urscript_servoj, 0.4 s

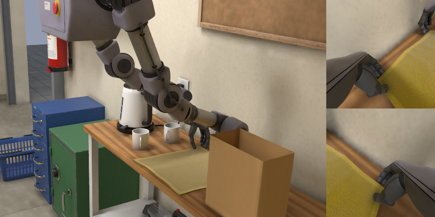R joints 20 -6 48 -1 -31 -2, 568 -187 766, 0 7 -100, 100 7 1, 32, tips 15 23 124, 23 70 125, 5 70 125, -13 70 122, -33 71 109. L joints 27 -10 40 20 -35 -26, 568 91 767, -6 -21 -98, -95 31 -1, 31, tips 16 -23 124, 23 -70 125, 5 -69 125, -13 -68 121, -33 -71 109. Torso joints 596. Base. Camera -499 -1235 1453, 52 80 -30, 84 -54 4
servoj([0.3530, -0.1092, 0.8307, -0.0132, -0.5374, -0.0397]) # right
rq_move(169) # right
set_thumb([0.015, 0.023, 0.124]) # right
set_index([0.023, 0.070, 0.125]) # right
set_middle([0.005, 0.070, 0.125]) # right
set_ring([-0.013, 0.070, 0.122]) # right
set_little([-0.033, 0.071, 0.109]) # right
servoj([0.4638, -0.1671, 0.6984, 0.3523, -0.6063, -0.4452]) # left
rq_move(172) # left
set_thumb([0.016, -0.023, 0.124]) # left
set_index([0.023, -0.070, 0.125]) # left
set_middle([0.005, -0.069, 0.125]) # left
set_ring([-0.013, -0.068, 0.121]) # left
set_little([-0.033, -0.071, 0.109]) # left
set_torso([0.596])
set_base([0.000, 0.000, 0.0000])

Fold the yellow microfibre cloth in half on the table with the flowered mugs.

servoj([0.3317, -0.1095, 0.8520, -0.0122, -0.5380, -0.0433]) # right
rq_move(197) # right
set_thumb([0.015, 0.028, 0.124]) # right
set_index([0.023, 0.065, 0.125]) # right
set_middle([0.005, 0.065, 0.125]) # right
set_ring([-0.013, 0.065, 0.122]) # right
set_little([-0.032, 0.066, 0.109]) # right
servoj([0.4376, -0.1668, 0.7316, 0.3496, -0.6195, -0.4432]) # left
rq_move(197) # left
set_thumb([0.015, -0.028, 0.124]) # left
set_index([0.023, -0.065, 0.125]) # left
set_middle([0.005, -0.065, 0.125]) # left
set_ring([-0.013, -0.064, 0.122]) # left
set_little([-0.032, -0.066, 0.109]) # left
set_torso([0.595])
set_base([0.000, 0.000, 0.0003])
